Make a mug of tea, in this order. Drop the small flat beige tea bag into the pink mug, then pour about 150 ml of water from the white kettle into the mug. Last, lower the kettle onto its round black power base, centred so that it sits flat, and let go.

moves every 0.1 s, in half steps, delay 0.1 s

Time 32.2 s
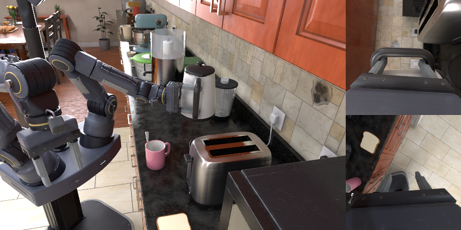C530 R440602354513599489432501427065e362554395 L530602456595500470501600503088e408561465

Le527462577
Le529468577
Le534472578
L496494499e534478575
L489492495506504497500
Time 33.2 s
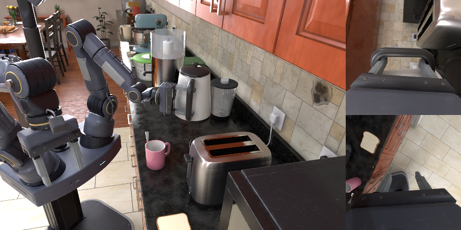C530 R440602354513599489432501427065e362554395 L522601450594500466500600500088e411551493

L409482428504514496500
L410480429503514497500e424522502
L410480427497514497500e445514517
L410484421489514500500e473504526
L414490422483514503500e488502519
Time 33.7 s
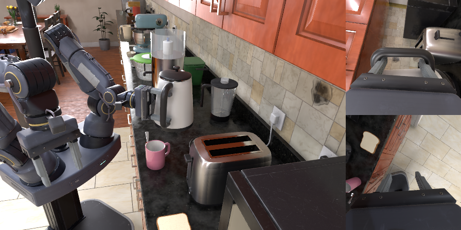C530 R440602354513599489432501427065e362554395 L499598432590499456499600495088e392555493

L415492421478514506500e498500511
L420494422476514508500e508496500
L422496422475514509500e512496490
L428500425473514511500e522494479
L431508430472514512500e529496472
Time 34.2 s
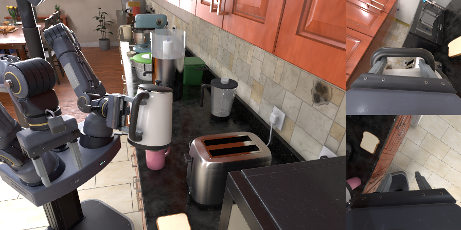C530 R440602353513599489432501427065e362554395 L478598411585495447487595471088e391555495

L442514442472514512500e526498467
L450520454472512512500e521502463
L471526473474510514500
L488532492475506515500
L503534511478502512500e510506469
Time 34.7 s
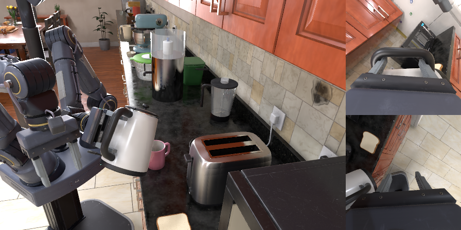C530 R440602353513599489432501427065e362554395 L464603397580490441470578446088e396555485

L508530518479500511500
L510520518488500507500
R499498504 L505510513494500503500
L500500508497500500500
hold
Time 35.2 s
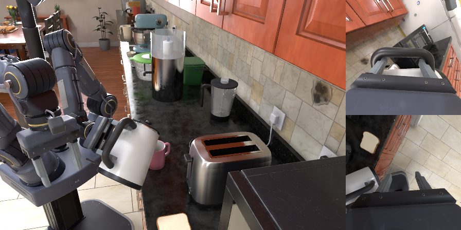C530 R440602353513599489432501427065e362554395 L466611399580488442461564434088e398557479

hold
L502494504503500497500
hold
hold
hold
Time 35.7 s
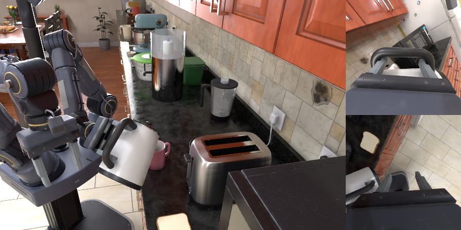C530 R440602353513599489432501427065e362554395 L466611399580489441461564434088e398557479

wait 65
L503492508493500502500
L506492514488498507500
L511492521481498512500
L512490528476498514500
L517484532476500514500
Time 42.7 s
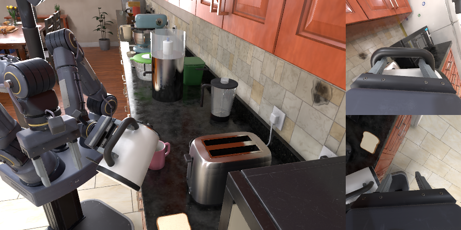C530 R440602353513599489432501427065e362554395 L467611402582488443457553427088e399556480

L517480532476500514500
L515474528478498512500
L509474522483498509500
L506476517489500506500
L506482511490500505500
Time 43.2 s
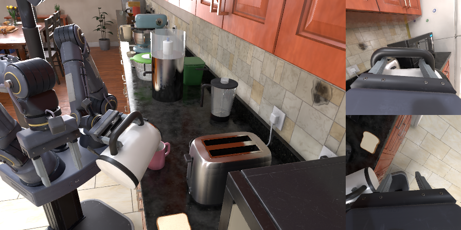C530 R440602353513599489432501427065e362554395 L471607409583488446452533419088e405553486

L505484510492500503500
L505486510492500503500
L503486511492500503500
L503486511493500502500
L503486508493500502500
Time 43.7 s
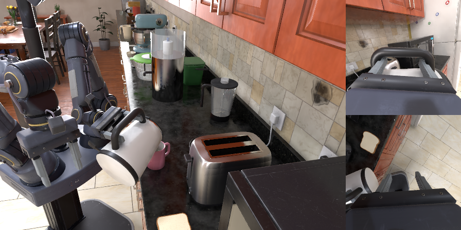C530 R440602353513599489432501427065e362554395 L472605411584488447451526417088e407552490

L503488508493500502500
L503488508493500502500
L503488508494500503500
L503488508494500503500
L502488507
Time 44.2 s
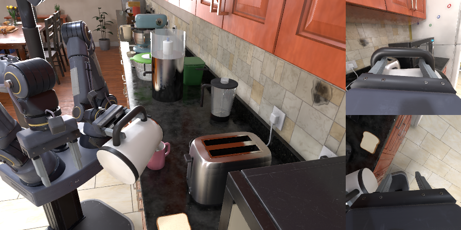C530 R440602353513599489432501427065e362554395 L473603412584488447450522416088e409551492

L502490507494500500500
L500490506494500500500
hold
L499492504496500502500
hold
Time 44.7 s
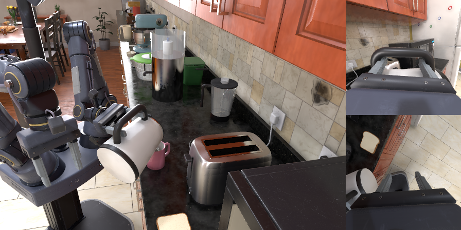C530 R440602353513599489432501427065e362554395 L474602413584488447450520416088e410551494

hold
hold
hold
hold
hold
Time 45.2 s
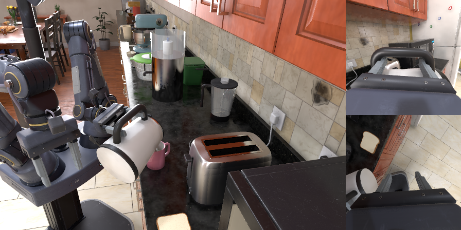C530 R440602353513599489432501427065e362554395 L474602413584488447450519416088e410550494

hold
hold
hold
hold
hold
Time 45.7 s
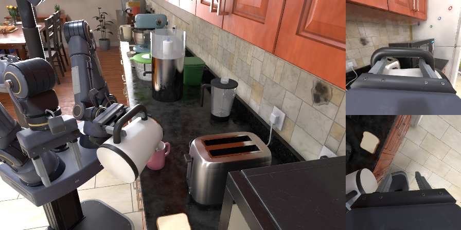C530 R440602353513599489432501427065e362554395 L474602413584488447450519416088e410550494

hold
hold
hold
hold
hold
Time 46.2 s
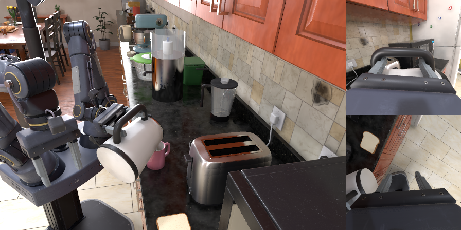C530 R440602353513599489432501427065e362554395 L474602413584488447450519416088e410550494

hold
hold
hold
hold
hold
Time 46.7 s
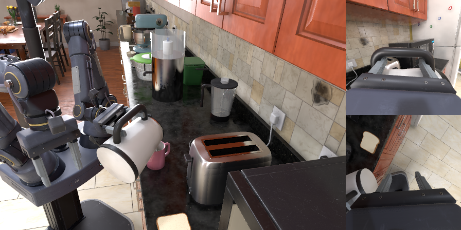C530 R440602353513599489432501427065e362554395 L474602413584488447450519416088e410550494

L499494501499500499500
L494500495504500496500
L491510486511500491500
L484524476518500487500
L479530470525500485500
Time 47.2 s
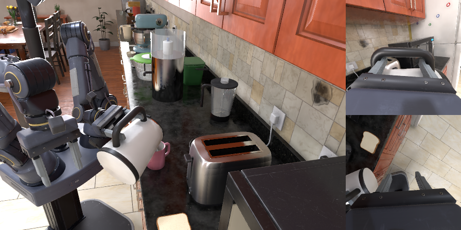C530 R440602354513599489432501427065e362554395 L473604411584488447451527417088e409551492

L475528468529500481500
L475516471528500482500
L479508475524500484500
L487498482518500487500
L494496492510500493500
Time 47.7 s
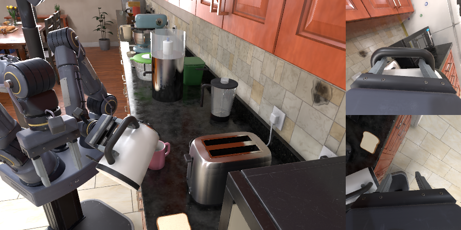C530 R440602353513599489432501427065e362554395 L467611402582489444458553427088e401556481

hold
hold
hold
hold
hold
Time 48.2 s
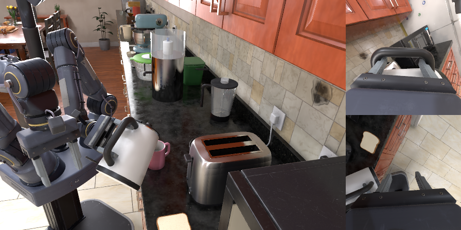C530 R440602353513599489432501427065e362554395 L467611401582489444458556428088e400556480

hold
hold
hold
hold
hold
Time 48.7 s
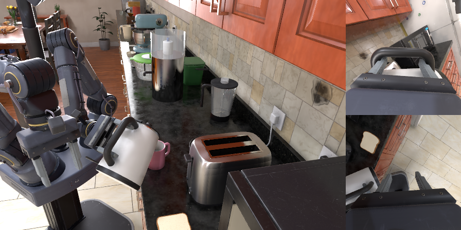C530 R440602353513599489432501427065e362554395 L467611402582489444458556428088e400556480

hold
hold
hold
hold
hold
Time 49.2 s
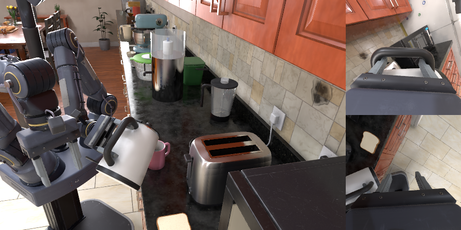C530 R440602353513599489432501427065e362554395 L467611402582489444458556428088e400556480

hold
hold
hold
hold
hold
